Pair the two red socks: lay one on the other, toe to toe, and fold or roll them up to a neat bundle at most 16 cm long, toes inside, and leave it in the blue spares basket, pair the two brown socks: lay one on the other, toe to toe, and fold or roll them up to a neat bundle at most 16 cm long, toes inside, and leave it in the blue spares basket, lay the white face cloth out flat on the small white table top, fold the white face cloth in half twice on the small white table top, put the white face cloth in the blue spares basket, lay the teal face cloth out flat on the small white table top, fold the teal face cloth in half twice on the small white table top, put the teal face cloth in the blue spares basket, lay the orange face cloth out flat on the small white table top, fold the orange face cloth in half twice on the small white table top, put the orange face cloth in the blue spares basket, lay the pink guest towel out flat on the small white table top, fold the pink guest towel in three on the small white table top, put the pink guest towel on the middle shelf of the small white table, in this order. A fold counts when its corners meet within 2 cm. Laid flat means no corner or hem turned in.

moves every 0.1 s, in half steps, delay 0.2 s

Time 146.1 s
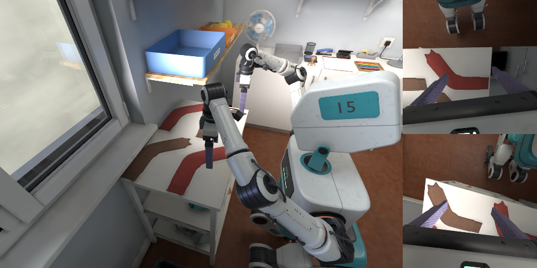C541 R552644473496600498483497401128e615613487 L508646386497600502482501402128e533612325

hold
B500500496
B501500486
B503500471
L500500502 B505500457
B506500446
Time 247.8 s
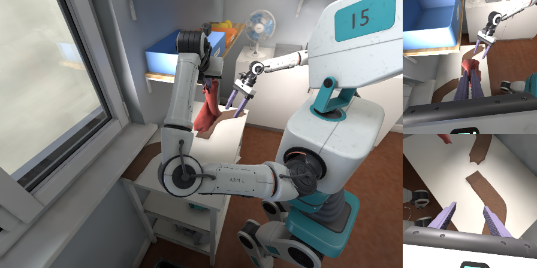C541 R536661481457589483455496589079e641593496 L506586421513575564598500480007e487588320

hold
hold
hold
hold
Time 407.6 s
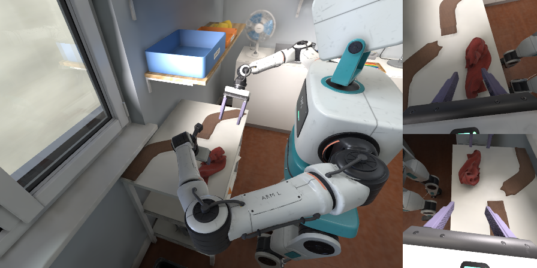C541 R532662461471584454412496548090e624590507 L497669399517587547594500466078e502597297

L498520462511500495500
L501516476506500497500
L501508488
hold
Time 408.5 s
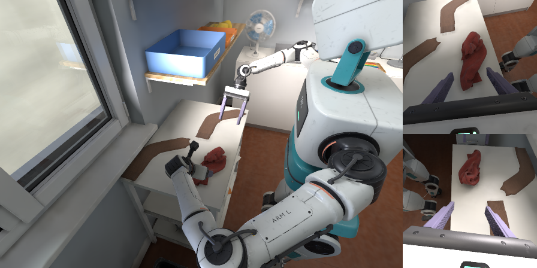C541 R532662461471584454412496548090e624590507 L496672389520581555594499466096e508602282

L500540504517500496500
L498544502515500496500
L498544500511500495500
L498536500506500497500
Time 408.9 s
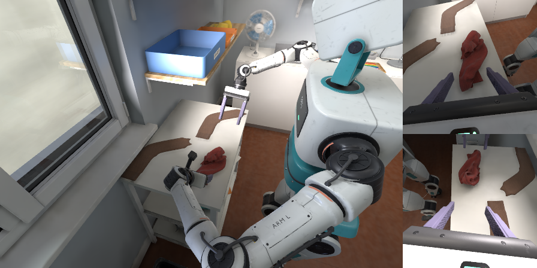C541 R532662461471584454412496548090e624590507 L496680389523574563594499466096e511609281

L498526502504500498500
L500514502
hold
hold
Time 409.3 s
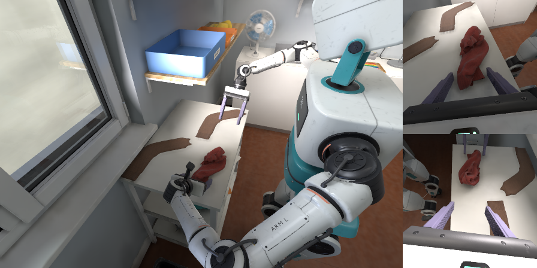C541 R532662461471584454412496548090e624590507 L495687389526570567594499466096e513616283

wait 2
L500502500
L500504500
L500506500
L500504500
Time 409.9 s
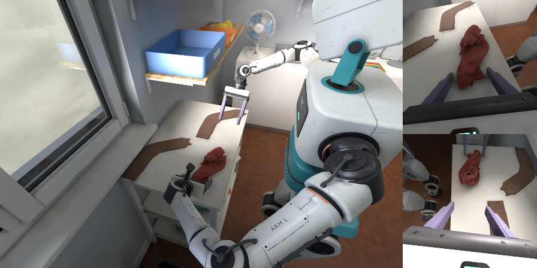C541 R532662461471584454412496548090e624590507 L495688389525570567594499466096e513616283

L500504500
L500504500
L500504500
L500506500
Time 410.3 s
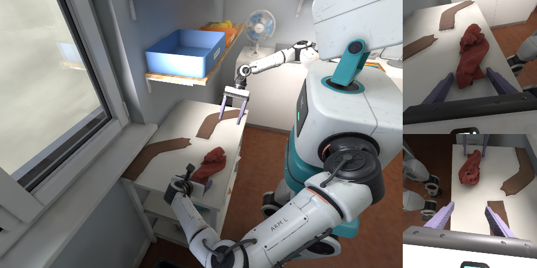C541 R532662461471584454412496548090e624590507 L495689389525570567594499466096e513617283

L500506500500500500500
hold
hold
hold
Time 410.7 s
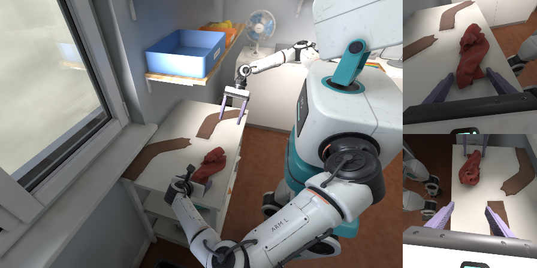C541 R533662461471584454412496548090e624590507 L495689389525569568594500466096e513617283

hold
L500504500498500500460
L500504500498500500460
L500504500500500498460
L500504500500500498460
L504504500498500500460
L506504499498500500460
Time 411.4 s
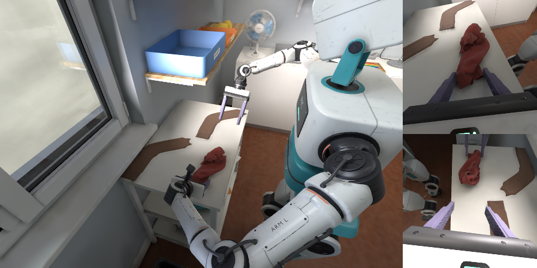C541 R532662461471584454412496548090e624590507 L495689389525569568594500466067e513617283

L506504499500500500460
L504504500500500498460
L502504500498500500490
L502504500498502500492
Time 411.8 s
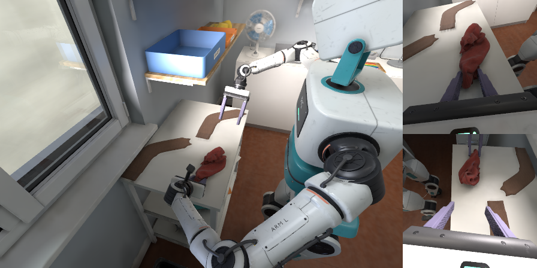C541 R532662461471584454412496548090e624590507 L495689389524569568594500466034e513617283

L502504500500502500492
L502504500500500500492
L498504502500498500490
L498504502498500500490
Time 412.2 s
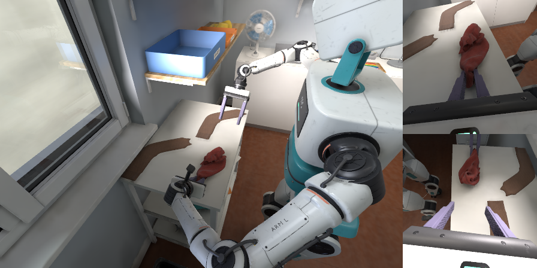C541 R533662461471584454412496548090e624590507 L495689389525569567594499466024e513617283

L498504502498500500490
L498504502500500500500
L504504500500500500493
L504504500500500500493
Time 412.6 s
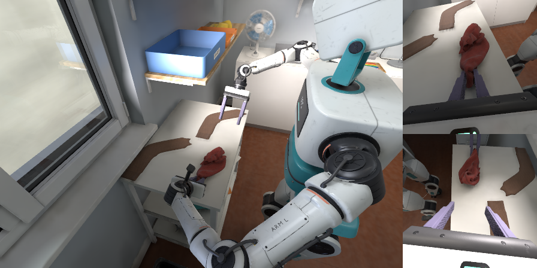C541 R532662461471584454412496548090e624590507 L495689389525570567594499466014e513617283

hold
hold
hold
hold
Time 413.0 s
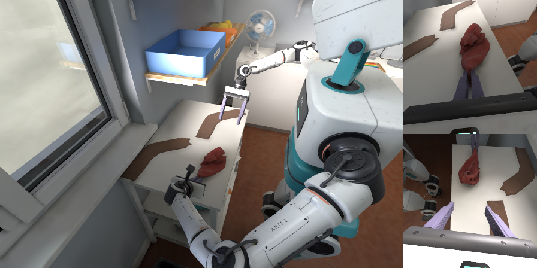C541 R532662461471584454412496548090e624590507 L495689389524569568594500466009e513617283

L504506500
hold
hold
L504504500
hold
hold
hold
hold
L504506500
hold
hold
L504504500
hold
hold
hold
hold
L504506500
hold
hold
L504504500
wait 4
L504506500
hold
hold
L504504500
hold
hold
L502494500496500500500
L502480500494500501500
L499466506492500503500
L501460510487502505500
L502458514483502506500
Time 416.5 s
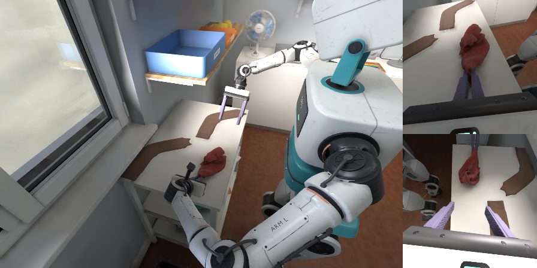C541 R532662461471584454412496548090e624590507 L495687389524571566594499466009e512615283

L504460517481500506500
L504464519479500508500
L504468521475500507500
L505470525473500509500
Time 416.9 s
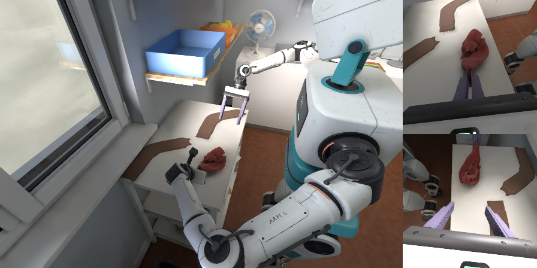C541 R532662461471584454412496548090e624590507 L496679392521579557594499466009e508607285

L507474527471500511500
L509478527471500511500
L509482527471500511500
L511484529471500511500
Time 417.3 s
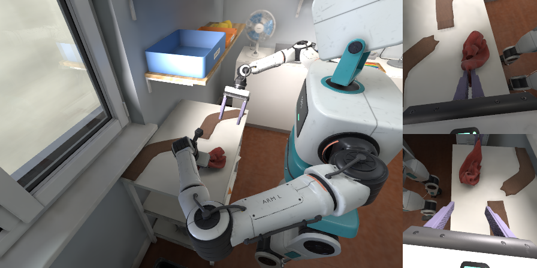C541 R532662461471584454412496548090e624590507 L497672397515590540594500466009e502598296

L513484532471500511500e490458589
L511486533473500511500
L511490533473500509500
L509494527471500509500
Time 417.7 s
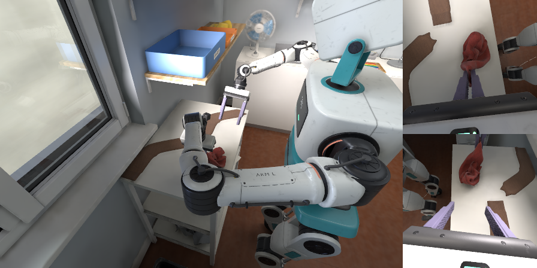C541 R532662461471584454412496548090e624591507 L500669403507598519594500466009e499589315

L506496523471500511500
L508504523468500513500
L510512523468500513500
L511518525475500511500
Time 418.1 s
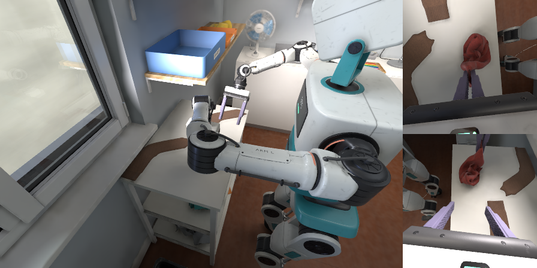C541 R532662461471584454412496548090e624591507 L501667410499600497594500466009e502584336

L514522524479500508500
L510520521485500506500
L506516517491502505500
L503508508496502504500
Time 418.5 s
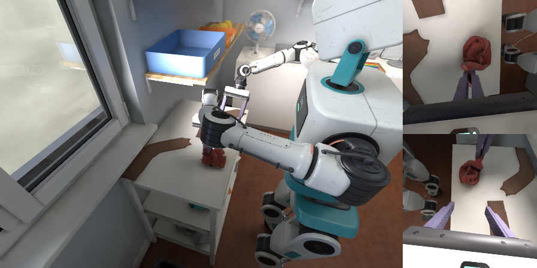C541 R532662461471584454412496548090e624591507 L504671415491597477594501466009e510586356

hold
hold
hold
R505500507498500502500 L505502507
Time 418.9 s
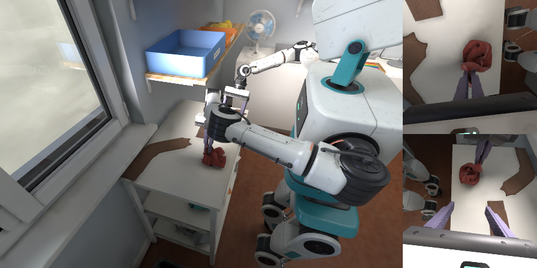C541 R532662461471584454412496548090e624591507 L505673417488595472594501465009e514588361

R509500513496500502500 L511504513502500498500
R510502517496500504500 L516504520504500498500
R510504519496500504500 L518506524504500498500
R510502519494500503500 L518508524504500498500
